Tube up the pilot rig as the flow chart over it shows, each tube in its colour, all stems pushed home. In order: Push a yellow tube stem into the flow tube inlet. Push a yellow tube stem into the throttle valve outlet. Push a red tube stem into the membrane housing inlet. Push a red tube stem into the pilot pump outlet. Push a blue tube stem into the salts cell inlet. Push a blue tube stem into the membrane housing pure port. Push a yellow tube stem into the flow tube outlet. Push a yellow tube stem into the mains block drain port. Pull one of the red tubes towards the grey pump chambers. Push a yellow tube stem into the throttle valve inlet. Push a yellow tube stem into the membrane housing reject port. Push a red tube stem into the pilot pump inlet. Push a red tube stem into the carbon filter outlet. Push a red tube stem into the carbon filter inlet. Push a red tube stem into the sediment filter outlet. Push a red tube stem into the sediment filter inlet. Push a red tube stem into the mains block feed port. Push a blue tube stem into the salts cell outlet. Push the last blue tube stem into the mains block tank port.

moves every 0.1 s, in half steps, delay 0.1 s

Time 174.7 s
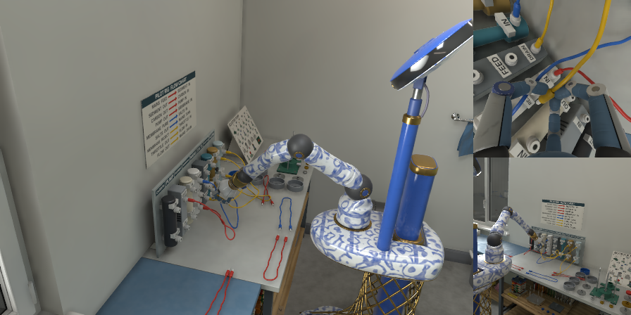C526 R482754662445573542490544411007t500485633i507507629m495508630e566657598

R484520515e482528510
R494508506e494512502
Re498504501
hold
hold
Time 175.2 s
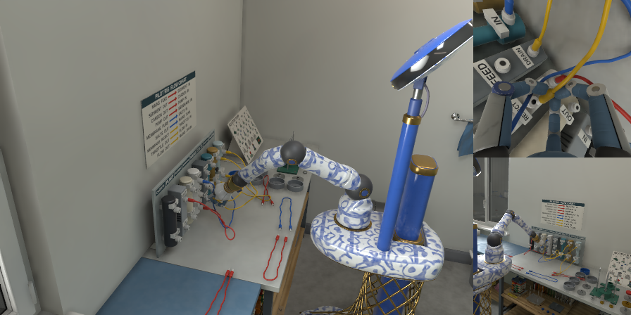C526 R478759666445572542489544411007t500485633i507507629m495508630e562663600

R498500501
hold
hold
hold
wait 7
R492506502496504501500
